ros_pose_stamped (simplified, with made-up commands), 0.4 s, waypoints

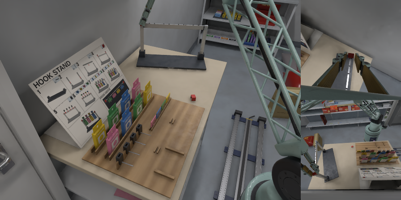R 836 -672 1098, 36 13 -93, 34 -94 0, 35. Base. Camera 293 427 1529, 31 -70 -64, -91 -42 1
pose: {position: {x: 0.8362, y: -0.6723, z: 1.0978}, orientation: {x: -0.966, y: -0.171, z: -0.190, w: 0.035}}
gripper: {position: 0.0353}
base: {forward: 0.0000, left: 0.0000, turn_left: 0.000}

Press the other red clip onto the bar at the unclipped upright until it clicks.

pose: {position: {x: 0.8336, y: -0.6713, z: 1.1121}, orientation: {x: -0.966, y: -0.171, z: -0.190, w: 0.035}}
base: {forward: 0.0000, left: 0.0001, turn_left: 0.000}
